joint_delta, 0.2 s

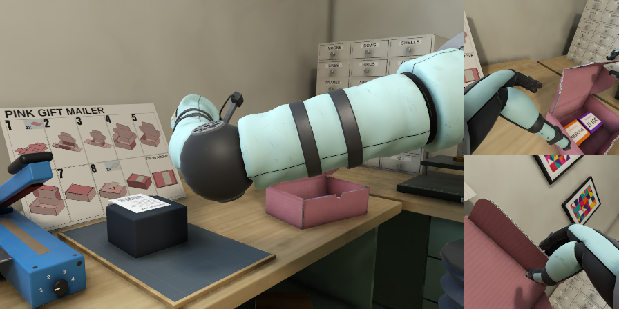R joints 85 32 -77 108 23 -113 131, 591 17 1025, 82 2 -57, 57 1 82, 25, tips 13 21 104, 18 58 105, 3 58 105. L joints 45 66 -27 89 132 -55 33, 572 225 974, -16 -83 -53, -98 18 1, 81, tips 13 11 103, 18 -88 105, 4 -90 105. Torso joints 206. Base. Camera -162 688 1118, 86 -48 -17, -49 -87 1

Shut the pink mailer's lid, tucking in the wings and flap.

R498502506510504491497500t500500500i500500500m500500500 Lt501500500i500498500m500500500 B500500500
